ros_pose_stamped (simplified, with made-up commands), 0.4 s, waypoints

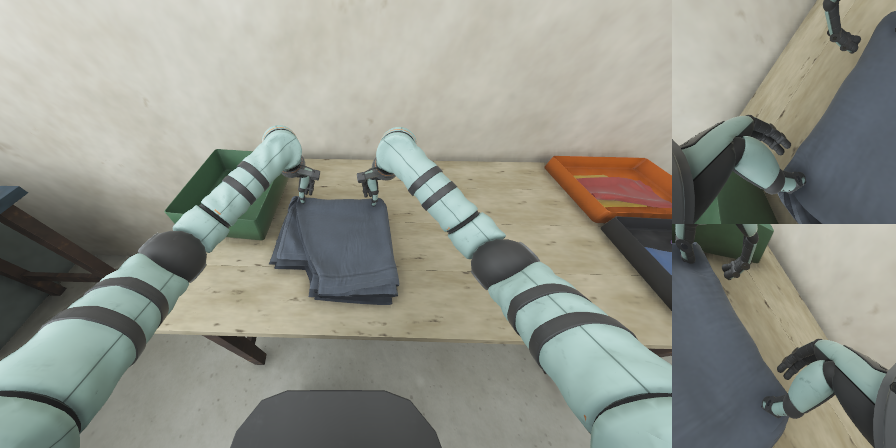R 642 -100 865, -19 -5 -98, 95 23 -20, 36, tips 13 15 104, 18 64 105, 3 63 105. L 655 88 863, -19 5 -98, -95 25 20, 36, tips 12 -15 104, 18 -63 105, 4 -64 105. Base. Head 0 40. Camera 171 0 1318, 64 0 -77, 0 -100 0
right_pose: {position: {x: 0.6424, y: -0.1004, z: 0.8655}, orientation: {x: -0.617, y: -0.781, z: 0.079, w: 0.061}}
right_gripper: {position: 0.0361}
right_thumb: {thumb_x: 0.0127, thumb_y: 0.0148, thumb_z: 0.1044}
right_index: {index_x: 0.0179, index_y: 0.0636, index_z: 0.1052}
right_middle: {middle_x: 0.0033, middle_y: 0.0633, middle_z: 0.1052}
left_pose: {position: {x: 0.6549, y: 0.0878, z: 0.8628}, orientation: {x: 0.609, y: -0.787, z: -0.079, w: 0.062}}
left_gripper: {position: 0.0356}
left_thumb: {thumb_x: 0.0125, thumb_y: -0.0154, thumb_z: 0.1045}
left_index: {index_x: 0.0181, index_y: -0.0634, index_z: 0.1052}
left_middle: {middle_x: 0.0038, middle_y: -0.0637, middle_z: 0.1050}
base: {forward: 0.0000, left: 0.0000, turn_left: 0.000}
head: {pan: 0.000, tilt: 0.698}

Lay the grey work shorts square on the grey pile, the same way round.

right_pose: {position: {x: 0.6392, y: -0.1112, z: 0.8941}, orientation: {x: -0.595, y: -0.802, z: 0.038, w: 0.033}}
right_gripper: {position: 0.0358}
right_thumb: {thumb_x: 0.0126, thumb_y: 0.0150, thumb_z: 0.1044}
right_index: {index_x: 0.0179, index_y: 0.0638, index_z: 0.1048}
right_middle: {middle_x: 0.0033, middle_y: 0.0632, middle_z: 0.1052}
left_pose: {position: {x: 0.6521, y: 0.0906, z: 0.8926}, orientation: {x: 0.599, y: -0.799, z: -0.040, w: 0.032}}
left_gripper: {position: 0.0353}
left_thumb: {thumb_x: 0.0121, thumb_y: -0.0152, thumb_z: 0.1044}
left_index: {index_x: 0.0181, index_y: -0.0633, index_z: 0.1052}
base: {forward: 0.0002, left: 0.0000, turn_left: 0.000}
